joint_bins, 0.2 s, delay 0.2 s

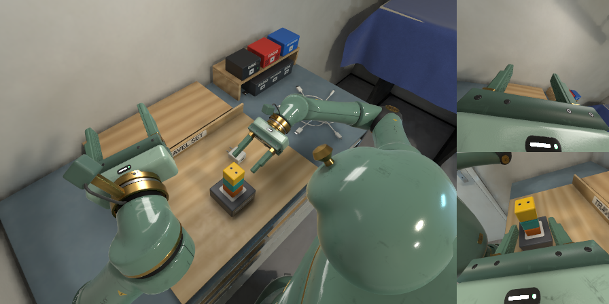R joints 37 70 -25 127 -74 58 -66, 425 -163 143, 14 91 -39, 99 -15 0, 62. L joints 83 17 -24 134 68 -115 87, 512 87 438, 90 -45 0, -43 -87 22, 77. Torso joints 233. Base. Camera 207 201 737, 37 -48 -80, -78 -62 1

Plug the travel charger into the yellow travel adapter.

151 126 116 125 108 153 136 143 128 128 128 128 128 128 128 178 128 128 128 128
